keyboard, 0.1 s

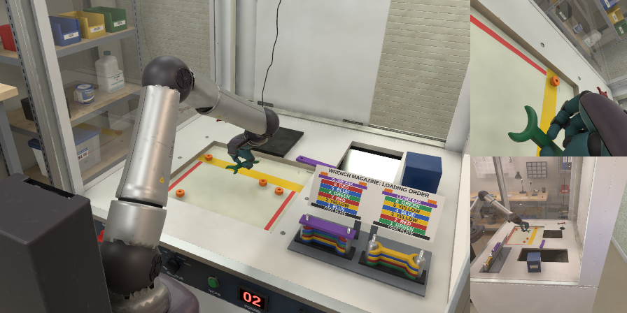R 29 647 1100, 16 97 20, -68 -4 73, 4, tips 18 33 107, 18 58 108, 6 45 63, -10 43 56, -22 42 51. Base. Camera 693, 0 49 87, 100 -1 0

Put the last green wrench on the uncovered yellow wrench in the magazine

> d8 r5 s22 e3 x4
